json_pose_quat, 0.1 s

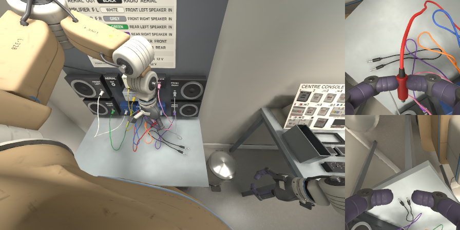R 315 -218 170, 12 42 -90, -96 27 0, 20, tips 0 -19 130, 0 18 131. L 314 236 278, 1 -1 -100, 22 97 -1, 6, tips 0 11 129, 0 -11 129. Base. Head 26 50. Camera 86 32 713, 57 28 -77, 43 -90 0
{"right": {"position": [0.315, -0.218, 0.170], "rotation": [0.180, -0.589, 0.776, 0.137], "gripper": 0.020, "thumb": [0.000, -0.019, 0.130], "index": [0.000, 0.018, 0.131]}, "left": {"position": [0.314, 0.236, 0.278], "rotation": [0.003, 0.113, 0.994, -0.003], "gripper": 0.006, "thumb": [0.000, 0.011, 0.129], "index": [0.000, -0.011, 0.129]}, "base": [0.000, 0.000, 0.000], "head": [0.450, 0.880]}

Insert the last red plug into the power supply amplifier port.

{"right": {"position": [0.315, -0.218, 0.171]}, "left": {"position": [0.337, 0.278, 0.308], "rotation": [0.002, -0.009, 1.000, 0.007], "gripper": 0.000, "thumb": [0.000, -0.003, 0.119], "index": [0.000, 0.011, 0.114]}}
